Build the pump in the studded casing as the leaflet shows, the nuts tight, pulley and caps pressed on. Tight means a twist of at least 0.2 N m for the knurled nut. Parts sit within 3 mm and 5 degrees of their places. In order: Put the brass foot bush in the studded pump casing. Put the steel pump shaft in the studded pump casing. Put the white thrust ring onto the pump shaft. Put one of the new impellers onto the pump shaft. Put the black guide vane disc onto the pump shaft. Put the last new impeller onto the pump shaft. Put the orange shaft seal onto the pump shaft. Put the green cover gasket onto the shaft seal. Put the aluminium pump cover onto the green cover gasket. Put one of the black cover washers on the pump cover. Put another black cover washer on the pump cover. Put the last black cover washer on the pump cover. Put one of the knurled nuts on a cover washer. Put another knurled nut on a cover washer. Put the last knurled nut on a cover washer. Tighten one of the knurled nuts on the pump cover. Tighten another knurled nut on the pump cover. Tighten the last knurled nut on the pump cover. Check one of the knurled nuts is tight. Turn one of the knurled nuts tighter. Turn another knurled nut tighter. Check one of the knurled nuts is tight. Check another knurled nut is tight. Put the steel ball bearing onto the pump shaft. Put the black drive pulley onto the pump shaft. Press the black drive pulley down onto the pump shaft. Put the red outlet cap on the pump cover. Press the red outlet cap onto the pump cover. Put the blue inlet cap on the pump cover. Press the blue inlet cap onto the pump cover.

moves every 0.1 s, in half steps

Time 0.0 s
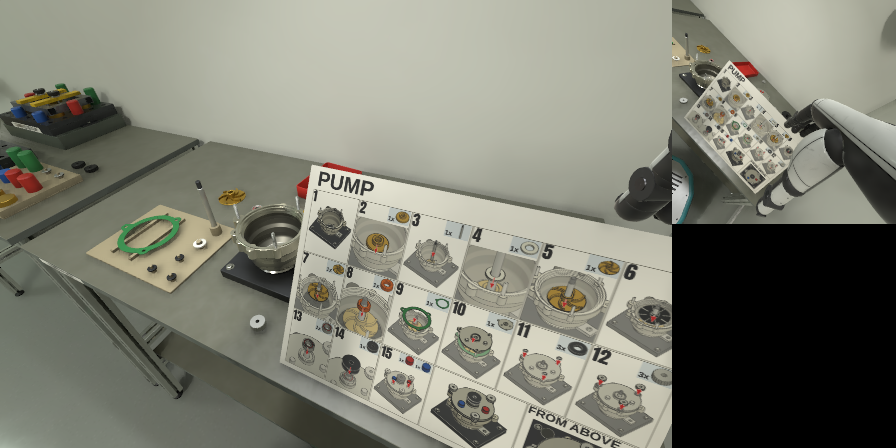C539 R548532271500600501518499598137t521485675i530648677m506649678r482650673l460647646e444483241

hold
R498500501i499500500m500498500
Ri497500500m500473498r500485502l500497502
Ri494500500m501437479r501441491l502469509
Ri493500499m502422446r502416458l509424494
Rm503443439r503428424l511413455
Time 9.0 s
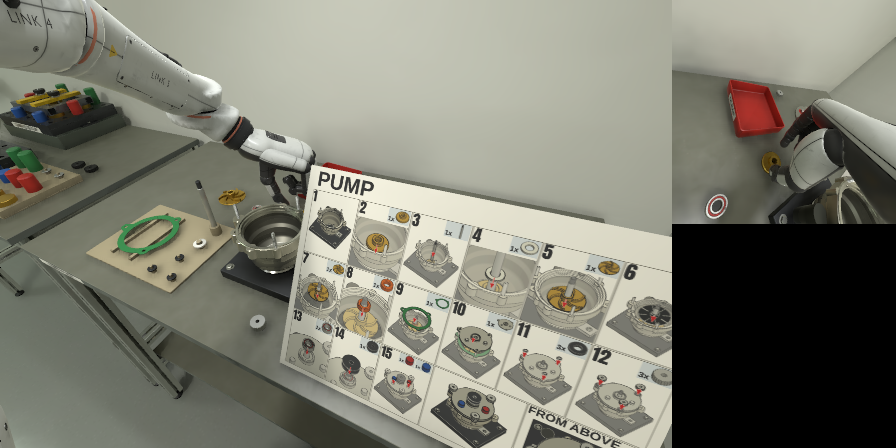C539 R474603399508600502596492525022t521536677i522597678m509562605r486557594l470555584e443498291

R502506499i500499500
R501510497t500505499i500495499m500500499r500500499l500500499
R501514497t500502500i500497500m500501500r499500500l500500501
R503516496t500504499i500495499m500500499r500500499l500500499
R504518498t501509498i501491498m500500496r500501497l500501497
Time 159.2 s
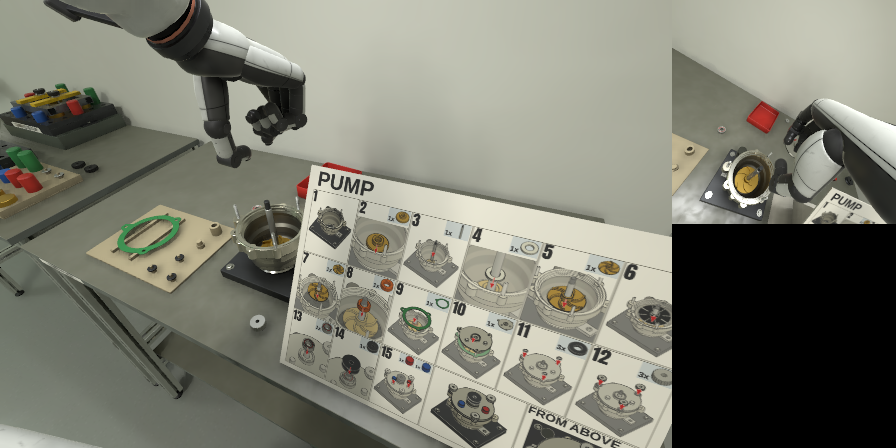C539 R469554359499599510550492586016t525540655i525593657m509561606r486557594l470555585e443453228

hold
hold
R500500500
hold
hold
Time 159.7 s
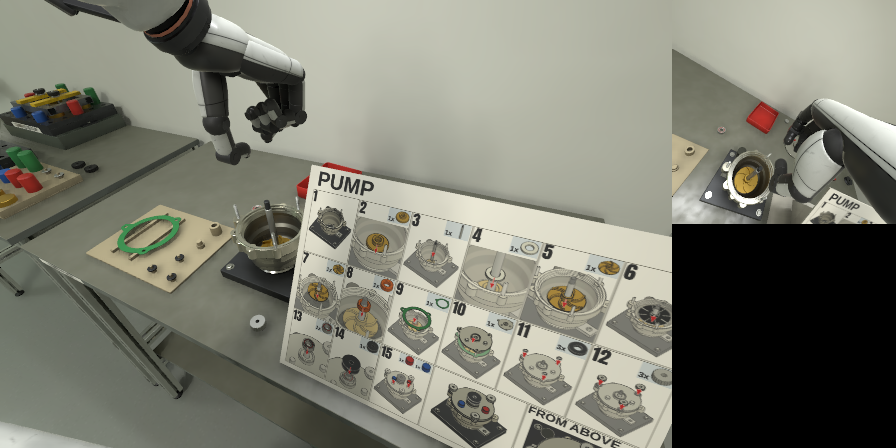C539 R469553359499599510550492586016t525540655i525593657m509561606r486557594l470555585e443451228

R510498511500504500500
R522498525497506499500t500499500i500501500
R536500540497510499500
R549500551499512498500
R561498561498516496500
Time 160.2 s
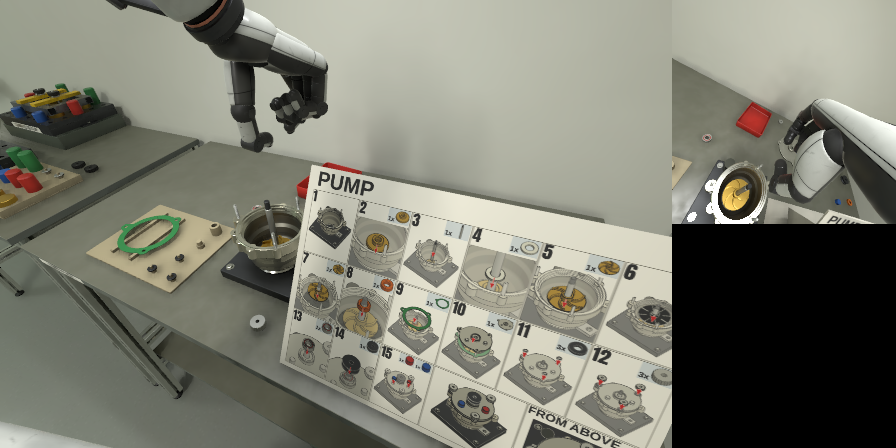C539 R479553369500600508557493582018t525539655i525594657m509561606r486557594l470555585e445450239

R569496564498518496500t499499500i499501500
R574496561500518496500
R577496550499518494500
R578496539499518494500t500499500
R578496530500518496500
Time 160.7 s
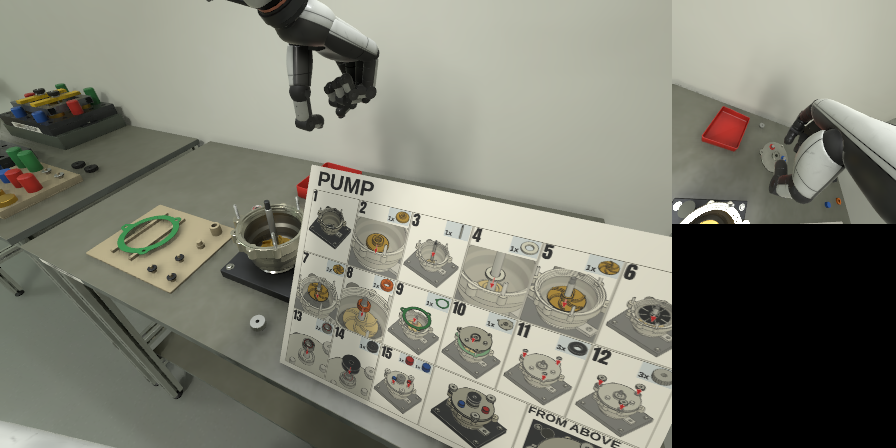C539 R499553383504600504570494571019t524538655i524595657m509561606r486557594l470555585e450452260

R583500522501518497500
R588508518503516496500t500499500i500501500
R590516517503516496500
R590522514501516497500
R593528511501514497500
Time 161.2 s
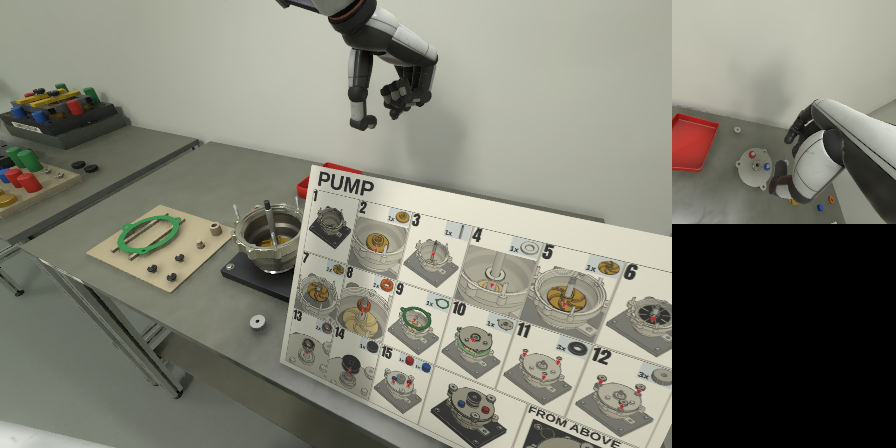C539 R523557388505600503580494560020t524537655i524596657m509561606r486557594l470555585e458457273

R589528506503514496500
R555516503503510496500
R518504500
hold
R498496496
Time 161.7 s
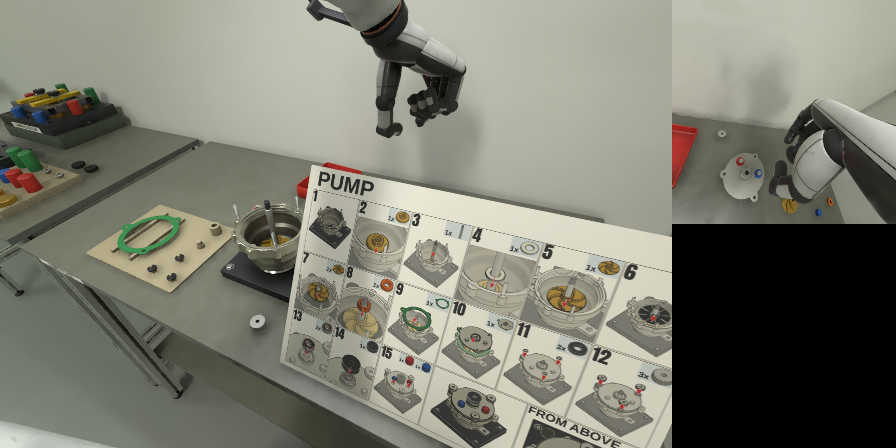C539 R533561389506600504583493555020t524537655i524596657m509561606r486557594l470555585e463460278

hold
hold
hold
R498496496
hold
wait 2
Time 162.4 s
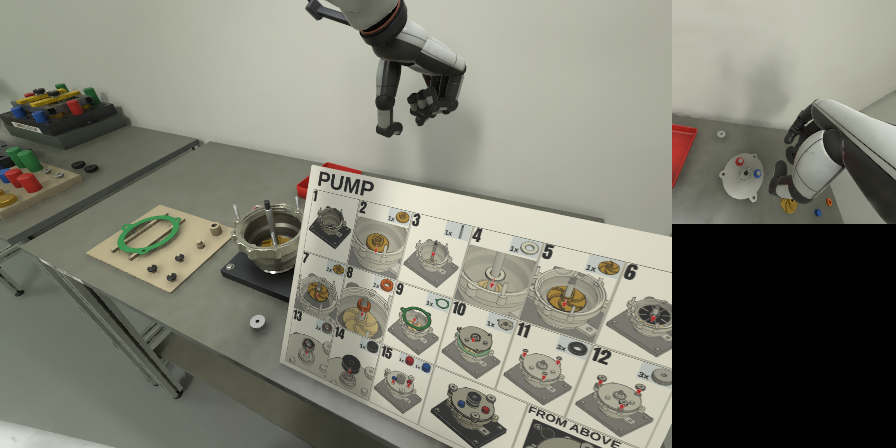C539 R533560389506600504583492555020t524537655i524596657m509561606r486557594l470555585e463460278

R538516500500506500500
R577534501500512500500
R596546498501516502500
R592542495502516499500t500499500i500501499
R589540490502514499500
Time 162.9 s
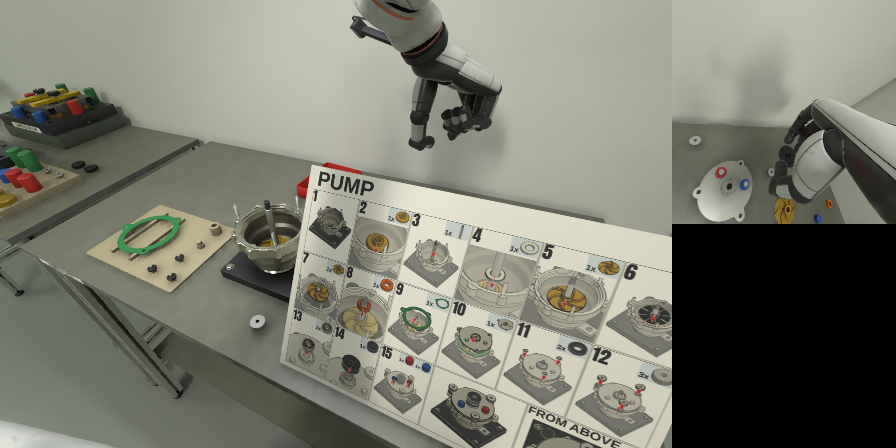C539 R551569389506600503589494546021t524537655i524596657m509561606r486557594l470555585e472467286

R585538486502512499500
R590538478501510497500
R594540472501508497500
R591542471501506497500
R585546472503506496500
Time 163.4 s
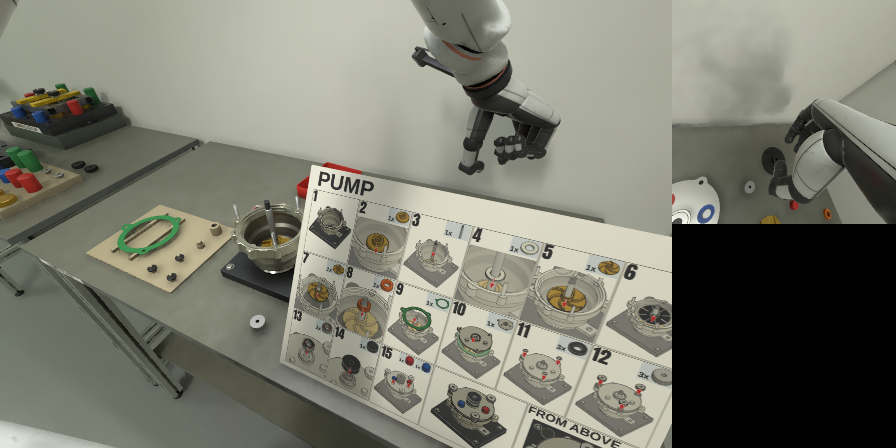C539 R576581383505600502592494539022t524536655i524597656m509561606r486557594l470555585e485477291

R571550477503508496500
R560552481501508497500
R538554487
R519556493
R507548496
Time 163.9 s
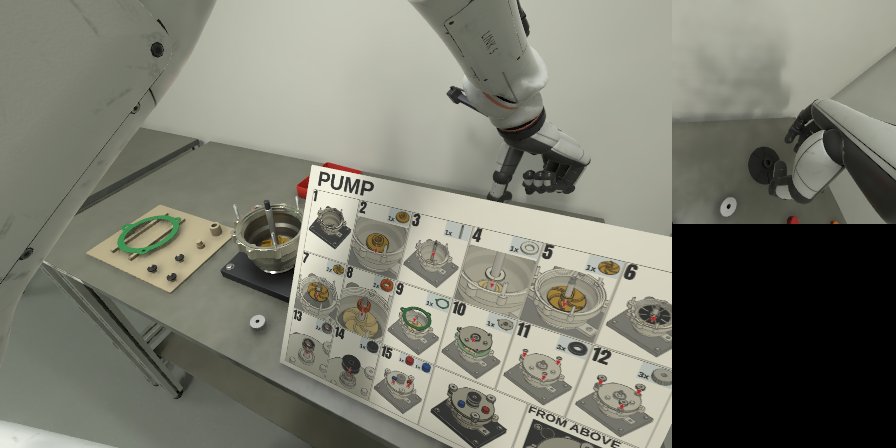C539 R589596379506600502594494534022t524536655i524597656m509561606r486557594l470555585e494487294

R504538498501502497500
R500518500
hold
hold
hold
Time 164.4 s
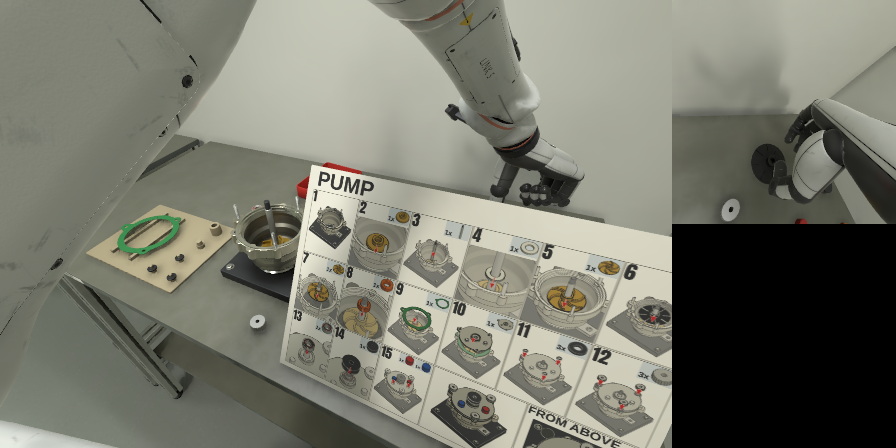C539 R590602379507600502594493534022t524536655i524597656m509561606r486557594l470555585e495490296

hold
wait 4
R499500498
R500506496
R502512495
R504518495
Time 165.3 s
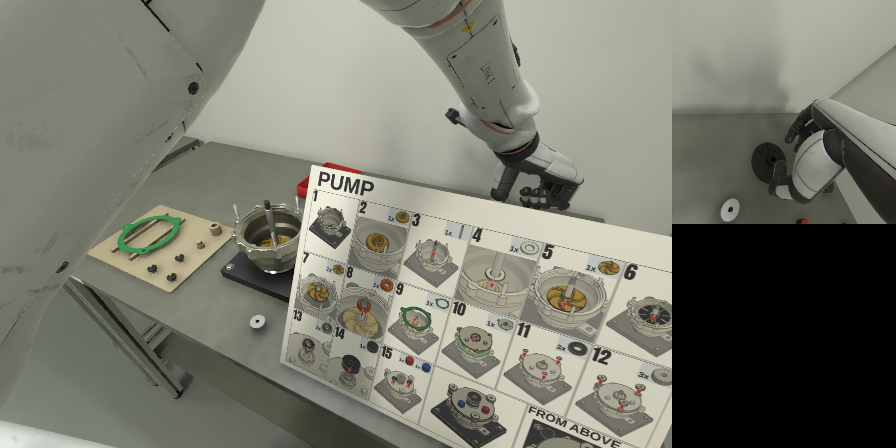C539 R591604379507600502594493534022t524536655i524597656m509561606r486557594l470555585e496491296

R504522498
R501524497
R501522497
R501522497t500501500
R501522497i500499500
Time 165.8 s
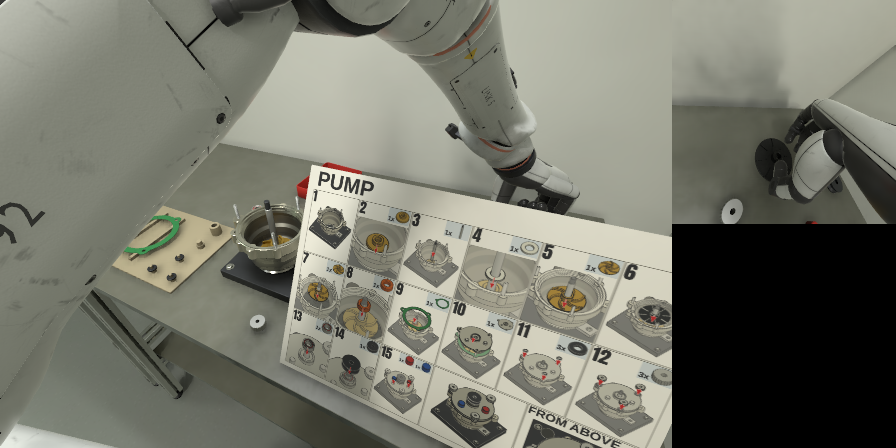C539 R592611379506600502594493534022t524537655i524597656m509561606r486557594l470555585e498495297

R499520498
R499512498
R499508498
R499502498
hold
